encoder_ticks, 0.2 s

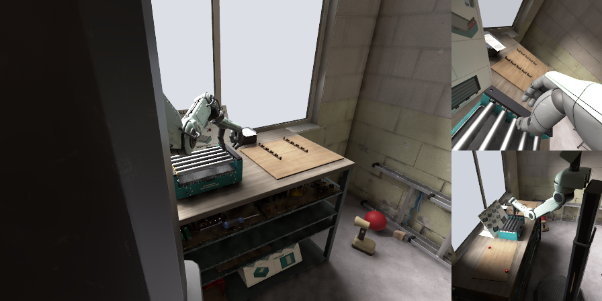R joints 20 41 57 -30 -76 56, 732 -327 147, 0 0 -100, 27 -96 0, 38, tips 20 28 148, 31 85 150, 8 84 150, -14 49 79. Torso joints 697. Base. Camera -275 -129 633, 88 -16 -44, -18 -98 -1
2272,2512,2695,1704,1181,2688,38,20,28,148,31,85,150,8,84,150,-14,49,79,697,0,0,2048

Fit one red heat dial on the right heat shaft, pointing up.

2270,2511,2720,1707,1158,2676,44,20,24,148,31,87,150,8,87,149,-14,48,79,697,0,0,2048
